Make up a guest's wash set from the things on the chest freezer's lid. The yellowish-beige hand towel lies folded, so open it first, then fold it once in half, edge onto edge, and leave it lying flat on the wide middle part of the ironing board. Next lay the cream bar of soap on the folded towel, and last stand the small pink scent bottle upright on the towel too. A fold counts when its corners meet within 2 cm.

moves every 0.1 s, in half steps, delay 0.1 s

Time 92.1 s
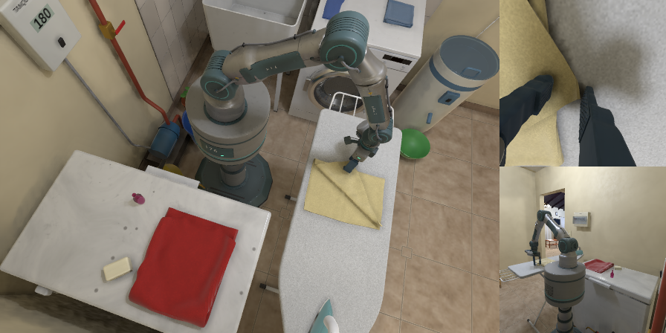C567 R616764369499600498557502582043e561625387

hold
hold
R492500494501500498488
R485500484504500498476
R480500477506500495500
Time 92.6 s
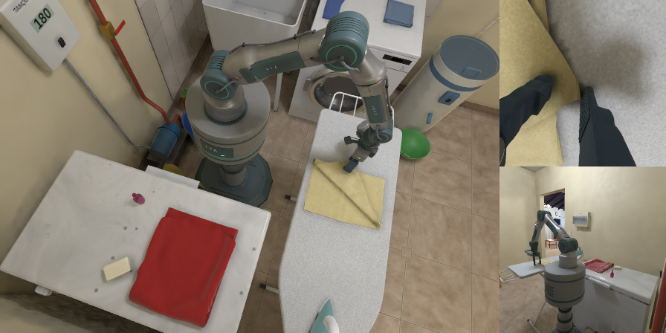C567 R616764368499600498557502582041e561625386

R480500477514500491485
R478498476527500481500
R478498473538500473492
R486496479530502477500
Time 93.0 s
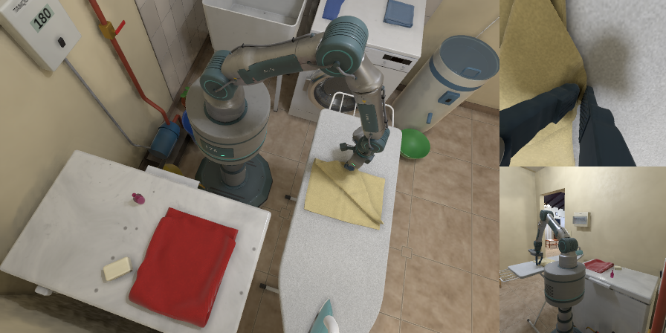C567 R612765364505600508557490582008e558624379

R492494491
R495480496496500502500
R489462492484500511500
R486450485479500514500
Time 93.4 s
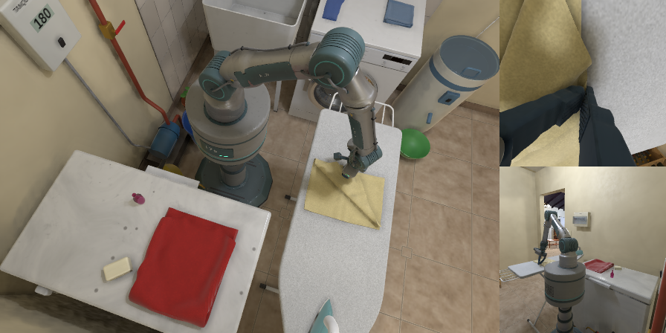C567 R610764360514597520556475579000e554623373

R485448484479500514500
R485448484479498517500
R486450485481500515500
R493464490484500511500
